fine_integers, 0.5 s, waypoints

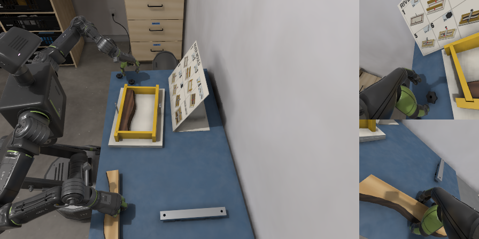R 302 -519 26, -10 2 -99, 98 -17 -10, 49, tips 15 13 125, 24 77 126, 6 78 126, -10 40 66, -21 39 60. L 458 219 85, 0 0 -100, -97 -26 0, 60, tips 15 -10 124, 24 -84 125, 6 -84 125, -10 -40 66, -21 -39 59. Base. Camera 450 -874 946, 18 61 -77, 97 -24 4
30235,-51900,2561,-23370,-19725,1009,4948,1518,1263,12468,2388,7652,12573,649,7768,12595,-1017,4023,6629,-2085,3948,5978,45793,21947,8475,24889,-19147,-79,5952,1508,-962,12405,2353,-8414,12530,644,-8415,12547,-967,-4035,6560,-2139,-3948,5911,0,0,0

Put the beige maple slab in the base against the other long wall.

30250,-51971,2975,-23368,-19722,1012,2739,1622,3350,12124,2255,6268,12343,599,6860,12297,-1017,4023,6379,-2085,3948,5778,45769,21942,8490,24889,-19149,-71,5943,1492,-951,12403,2350,-8466,12530,640,-8411,12552,-966,-4036,6572,-2111,-3949,5831,1,7,0
